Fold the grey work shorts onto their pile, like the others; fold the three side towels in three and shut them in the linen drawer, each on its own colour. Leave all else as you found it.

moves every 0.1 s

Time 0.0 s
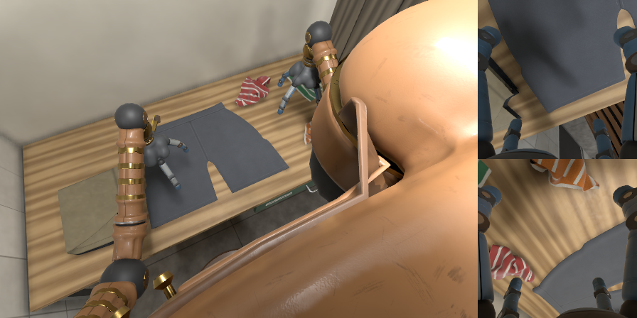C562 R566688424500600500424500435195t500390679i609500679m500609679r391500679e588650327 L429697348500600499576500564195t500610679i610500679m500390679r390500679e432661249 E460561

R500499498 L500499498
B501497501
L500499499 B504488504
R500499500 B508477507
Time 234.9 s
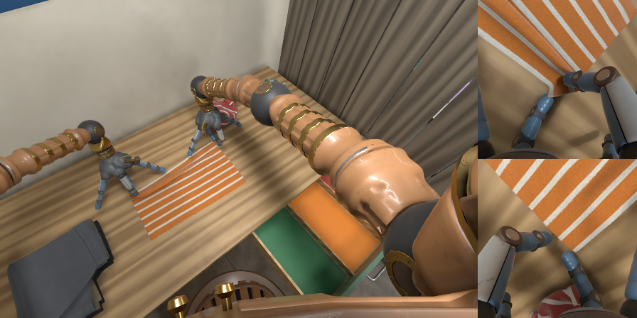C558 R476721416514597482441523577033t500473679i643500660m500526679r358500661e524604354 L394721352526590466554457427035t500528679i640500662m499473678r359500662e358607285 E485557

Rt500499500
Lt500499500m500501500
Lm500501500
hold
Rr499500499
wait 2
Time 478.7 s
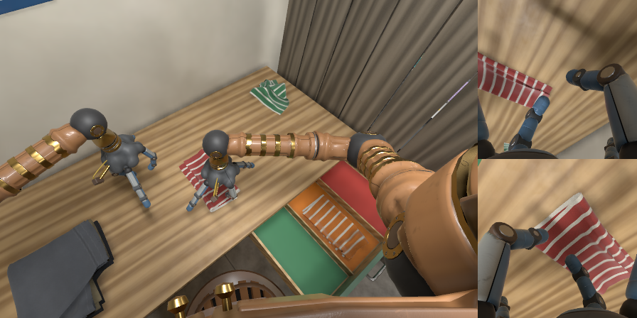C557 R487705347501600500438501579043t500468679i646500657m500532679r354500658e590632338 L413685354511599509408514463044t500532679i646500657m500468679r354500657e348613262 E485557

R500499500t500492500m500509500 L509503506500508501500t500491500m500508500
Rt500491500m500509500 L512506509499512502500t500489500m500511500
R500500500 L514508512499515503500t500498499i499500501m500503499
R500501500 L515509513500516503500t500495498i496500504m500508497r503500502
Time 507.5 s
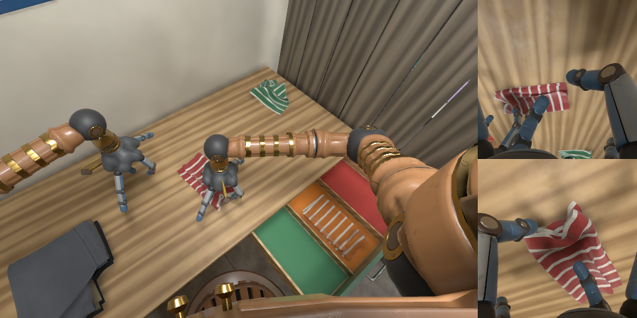C557 R486711348500600500414500550085t500448679i646500658m500552679r354500657e590629341 L413685354511599509402510514044t500532679i646500658m500468679r354500658e345607263 E485557

R503499498500484500500
R504500498500484500500
R504500498500484500500
R503500499500484500500
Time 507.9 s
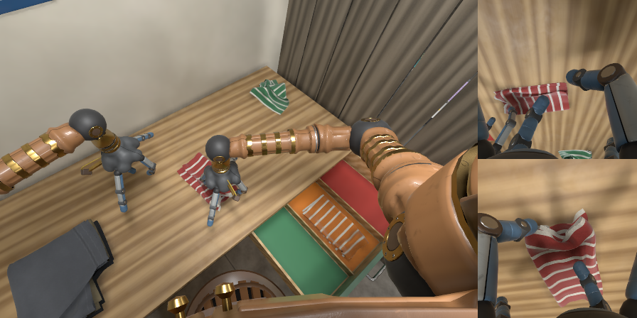C557 R487712347500600500404500527085t500448679i646500658m500552679r354500657e591624344 L413685354511599509402510514044t500532679i646500658m500468679r354500658e345607263 E485557

R503500499500483500500
R503500498500483500500e498486509
R504499499500484500500
R503500499500484500500
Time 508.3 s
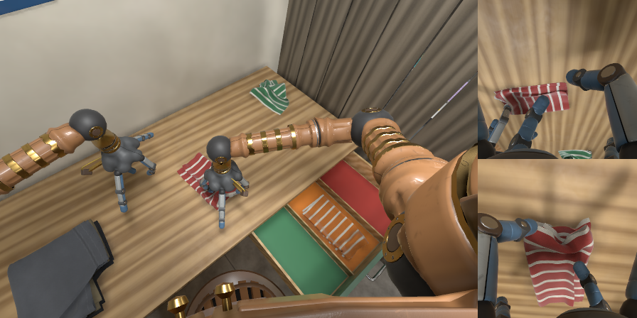C557 R488712347500600500400500500085t500448679i646500658m500552679r354500657e591619347 L413685354511599509402510514044t500532679i646500658m500468679r354500658e345607263 E485557

R503500498500484500500
R503500498500484500500
R503500499500484500500
R503501498500483500500
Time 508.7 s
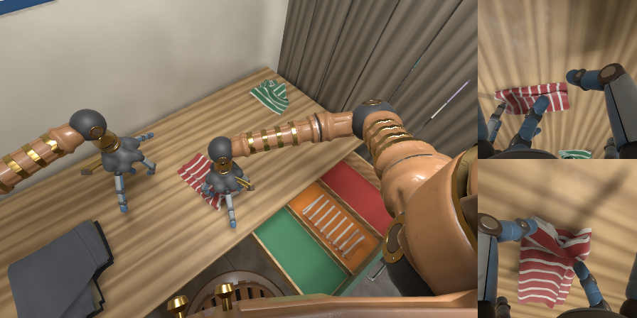C557 R489712347500600500403500475085t500448679i646500658m500552679r354500657e590614350 L413685354511599509402510514044t500532679i646500658m500468679r354500658e345607263 E485557

R503502498500483500500
R503502498500484500500
R502505498500484500500
R502509498500485500500
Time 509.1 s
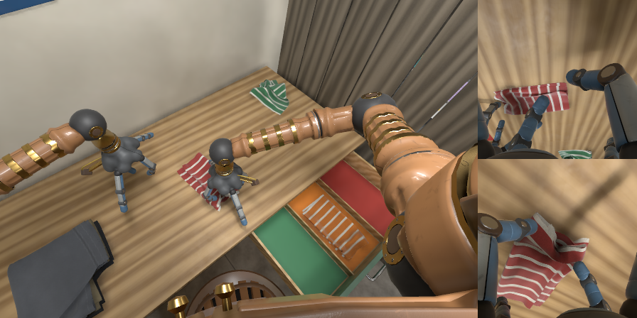C557 R490714346500600500413500450085t500448679i646500658m500552679r354500657e589611352 L413685354511599509402510514044t500532679i646500658m500468679r354500658e345607263 E485557

R501514499500488500500e493498504
R500518500500492500500e492502502
R500517500e495506499
R501513499
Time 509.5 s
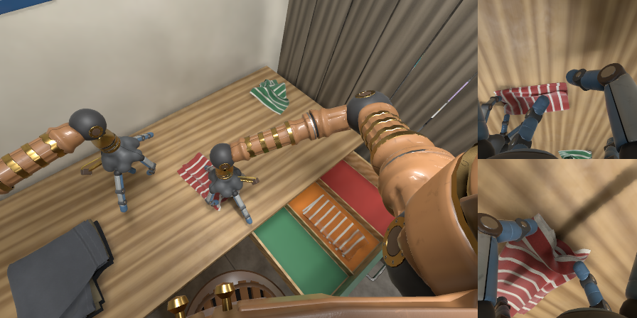C557 R490721346500600500421500439085t500448679i646500658m500552679r354500657e586611353 L413685354511599509402510514044t500532679i646500658m500468679r354500658e345607263 E485557

R501507499500500501500
R501501499
hold
hold
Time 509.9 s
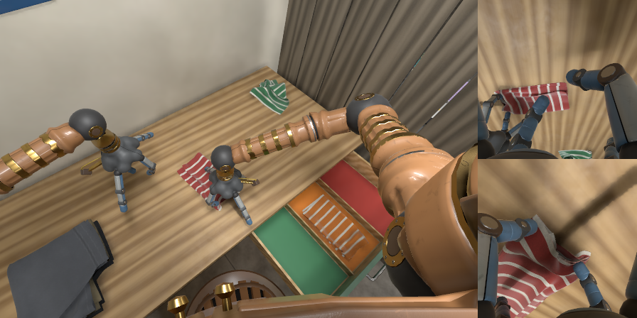C557 R490723346500600500421500439085t500448679i646500658m500552679r354500657e587612352 L413685354511599509402510514044t500532679i646500658m500468679r354500658e345607263 E485557

hold
R501500499
R501501499
R501502499
R501502499
hold
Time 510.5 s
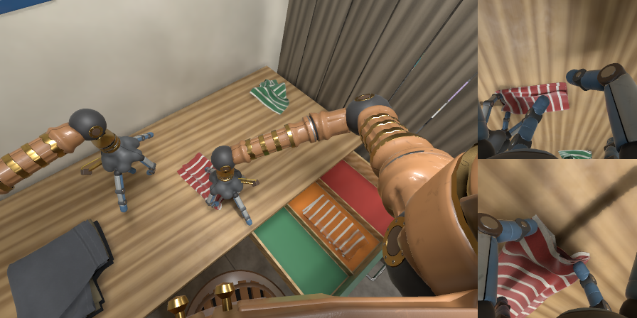C557 R490724346499600500421500439085t500448679i646500658m500552679r354500657e587612352 L413685354511599509402510514044t500532679i646500658m500468679r354500658e345607263 E485557

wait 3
R501500499m501501500
R501501499
hold
R501501499
hold
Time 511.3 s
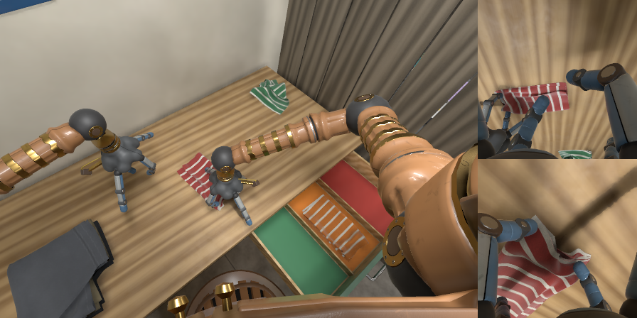C557 R490724346499600500421499439084t500448679i646500658m500552678r354500657e587613352 L413685354511599509402510514044t500532679i646500658m500468679r354500658e345607263 E485557

R501501499m501501501
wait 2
R500501498500499499500t500494500m501508501
R499502496500498499500t500488500m501516501
R498501494501496500500t500487500m501522501
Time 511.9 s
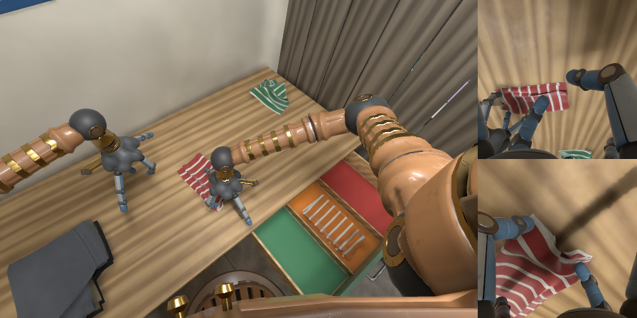C557 R489724345499600499422499438098t500439679i646500658m500557678r354500657e586613352 L413685354511599509402510514044t500532679i646500658m500468679r354500658e345607263 E485557

R498501493501495500500t500491500m500522501
R498502494500496499500m500517500
R498502494500497499500t500499500
R499501495501497499500
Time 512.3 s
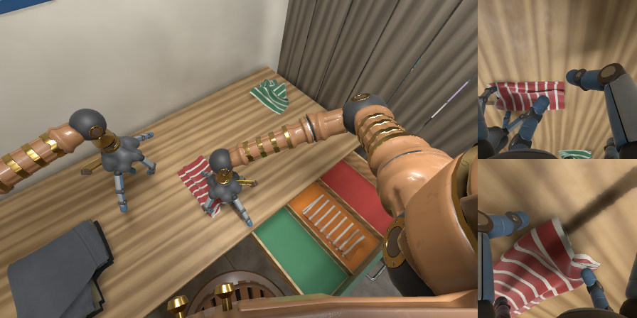C557 R488724343499600499425499433121t500433679i646500658m500574678r354500657e584613353 L413685354511599509402510514044t500532679i646500658m500468679r354500658e345607263 E485557

R500501497m501504500
Rm501501501
Rm501499501
Rm501497501
Rm501496501
Rm501495501
Rm501494501
Rm501494501
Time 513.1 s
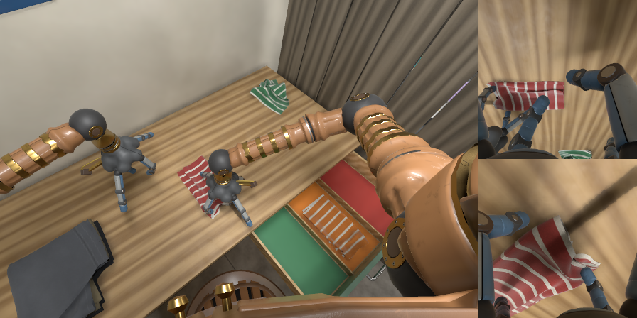C557 R488724343499600499426499433119t500433679i646500658m500572679r354500657e584613353 L413685354511599509402510514044t500532679i646500658m500468679r354500658e345607263 E485557

R502500499m501493500
R501497499m501493500
R501492499m501494500
R501487499
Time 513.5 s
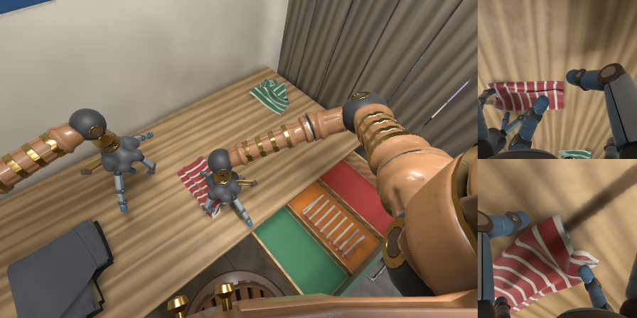C557 R488722342500600500426500433112t500433679i646500658m501565679r354500657e584612353 L413685354511599509402510514044t500532679i646500658m500468679r354500658e345607263 E485557

R501484500m499500500
R500483499m499502499
R501485499
R501489499
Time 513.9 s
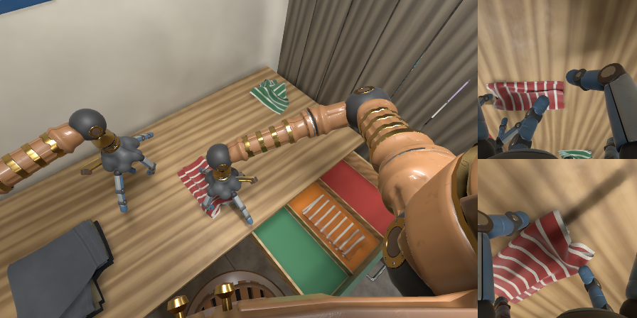C557 R488715343500600500426500433113t500433679i646500658m500566679r354500657e585608355 L413685354511599509402510514044t500532679i646500658m500468679r354500658e345607263 E485557

R501493500m500501500
R501497500
hold
hold
R499498500500504500500t500505500m500495500
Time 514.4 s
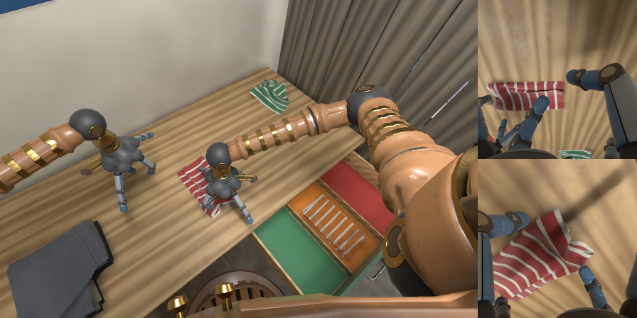C557 R488714343500600500426500433114t500433679i646500658m500567679r354500657e585608355 L413685354511599509402510514044t500532679i646500658m500468679r354500658e345607263 E485557

R497497501500508500500t500511500m500489500
R495497503500512500500t500512500m500488500
R494496505500515500500t500512500m500488500
R493496505500516500500t500512500m500488500e496506498
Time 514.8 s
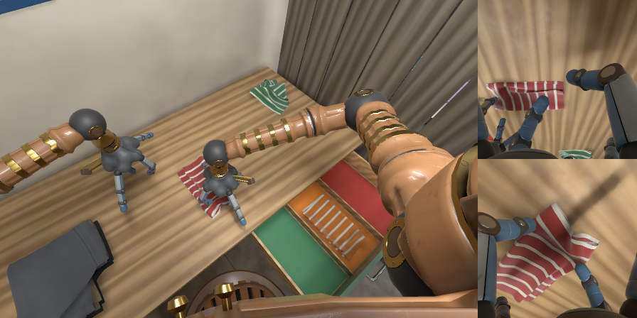C557 R486713344500600500415500447088t500446679i646500658m500555679r354500657e584611354 L413685354511599509402510514044t500532679i646500658m500468679r354500658e345607263 E485557

R493497505500516500500t500502500m500498500e495507498
R493498504500517501500t500505498i497500503m500492498r502500502e496509496
R494498504500517500500t500503500i500500499m500496500r501500500
R494498505500516500500t500503499i499500500m500496499
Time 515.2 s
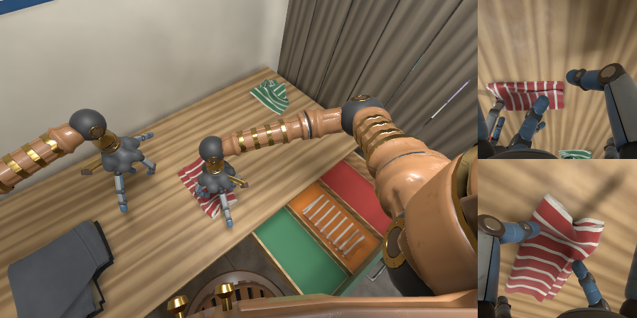C557 R482712347500600499404500471072t500454678i645500659m500546678r355500659e583614352 L413685354511599509402510514044t500532679i646500658m500468679r354500658e345607263 E485557

R493498504501516500500t500506499i498500502m500493498r502500502
R494499504501516500500t500500501i504500497m500500501r496500497
R494500505500516501500t500503500i504500497m500496500r497500497
R495500505500517500500t500498501i504500496m500502502r496500496
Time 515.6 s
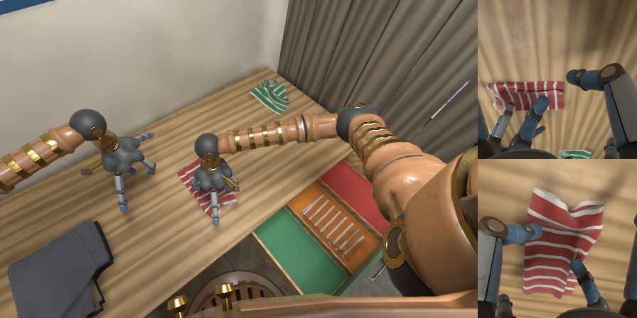C557 R479712349500600499400500496067t500457678i643500660m500543678r357500661e581619350 L413685354511599509402510514044t500532679i646500658m500468679r354500658e345607263 E485557

R496499506500517500500r496500496
R495499505500516500500r495500496
R495499506501516500500e494506498
R495500505501516500500m500501500
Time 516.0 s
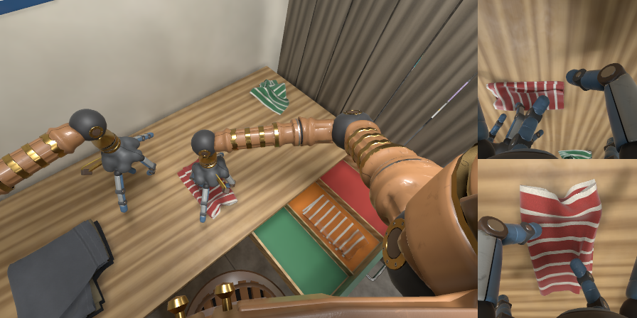C557 R477712352500600499403500523069t500456679i646500658m500544679r355500659e579623348 L413685354511599509402510514044t500532679i646500658m500468679r354500658e345607263 E485557

R495499505500516500500
R495500506500516500500
R496501507501516500500
R495502506501517501500
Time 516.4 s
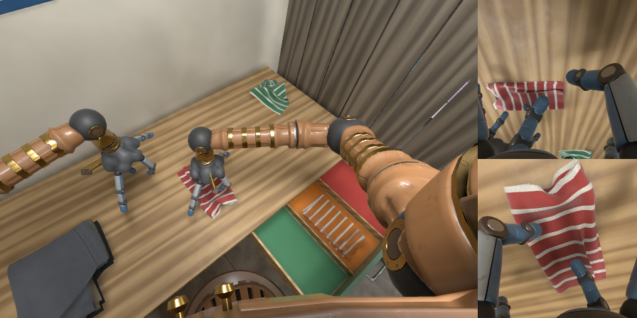C557 R474712355500600499412501547069t500456679i646500658m500545679r354500658e577627346 L413685354511599509402510514044t500532679i646500658m500468679r354500658e345607263 E485557

R495503506500517501500
R496503506500516500500e493506497
R497503505501516500500e493505497
R498504503501516500500e495508494
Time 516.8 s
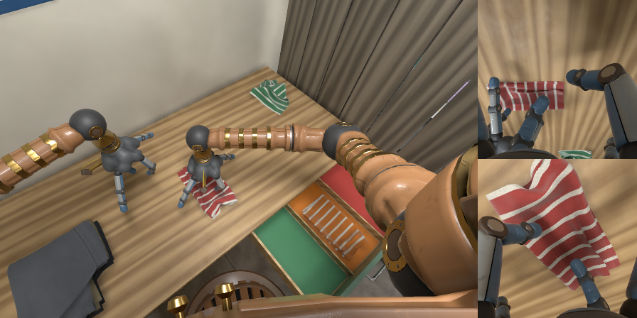C557 R472714358500600499427501568069t500456679i646500658m500545679r354500658e574630344 L413685354511599509402510514044t500532679i646500658m500468679r354500658e345607263 E485557

R499507501500515500500e496510493
R500512500500511500500
R502516500501507500500
R501516499
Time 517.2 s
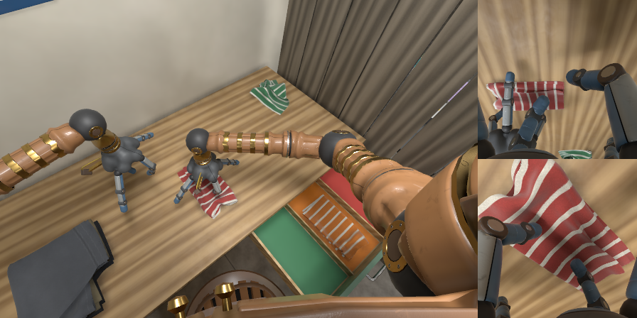C557 R471719359500600499440501580069t500456679i646500658m500545679r354500657e573635340 L413685354511599509402510514044t500532679i646500658m500468679r354500658e345607263 E485557

R501513500
R501507500
R501501499500500501500
hold
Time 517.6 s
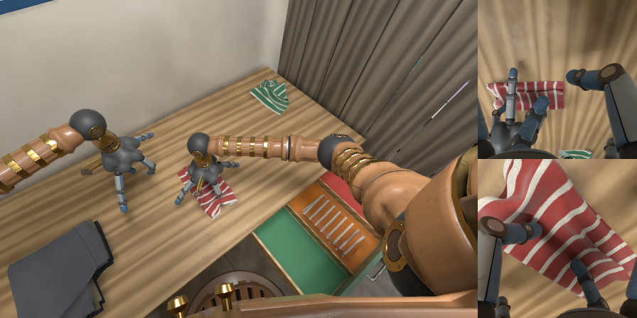C557 R471723359500600499441500581069t500456679i646500658m500545679r354500657e573637339 L413685354511599509402510514044t500532679i646500658m500468679r354500658e345607263 E485557

hold
hold
R501501500
R501502500
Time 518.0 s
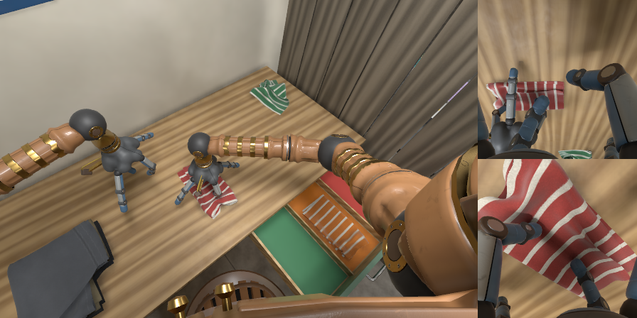C557 R471723359500600499441500581069t500456679i646500658m500545679r354500657e573637339 L413685354511599509402510514044t500532679i646500658m500468679r354500658e345607263 E485557

R501502499
R502502499
R502503499
R501502499
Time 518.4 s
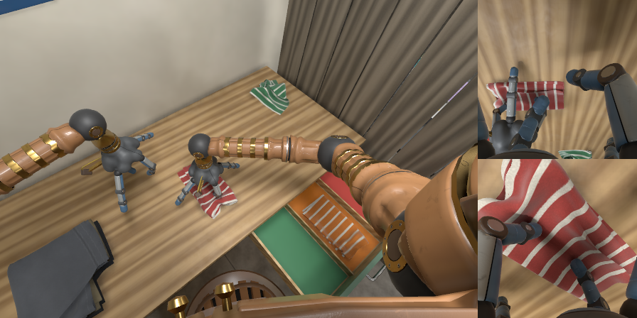C557 R471724359500600500441500581069t500456679i646500658m500545679r354500657e573637339 L413685354511599509402510514044t500532679i646500658m500468679r354500658e345607263 E485557

R501501499
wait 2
R503501500
R507501501
R511502503
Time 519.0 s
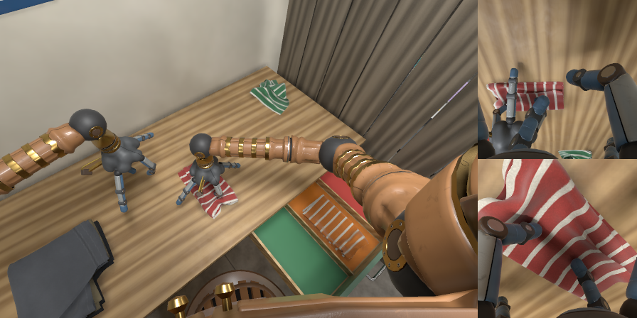C557 R473725360499600500441500581069t500456679i646500658m501544679r354500657e574637339 L413685354511599509402510514044t500532679i646500658m500468679r354500658e345607263 E485557

R515502504
R518502505
R519502505t500498501m498501501
R519502505
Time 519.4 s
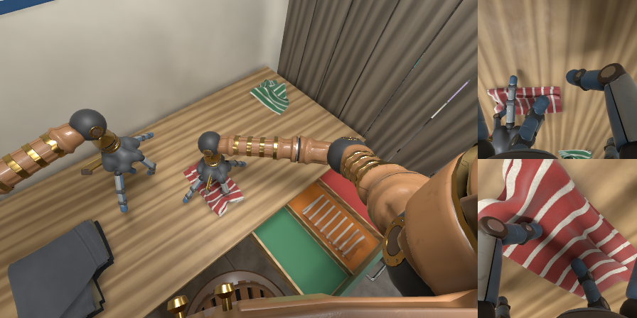C557 R479725362499600500441500581068t500456678i646500658m501544679r354500657e579637337 L413685354511599509402510514044t500532679i646500658m500468679r354500658e345607263 E485557

R519502505m497501501
R519502505
R519502504
R519503504t500498501
